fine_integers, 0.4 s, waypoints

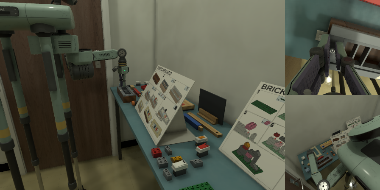R 518 316 827, 0 0 -100, 25 -97 0, 8. Base. Camera 255 -994 1184, 29 90 -32, 95 -31 -1
51751,31598,82725,-31126,-3978,47,771,0,0,0

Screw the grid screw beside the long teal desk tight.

51528,31955,82658,-28147,-13909,-68,2280,0,-14,-1
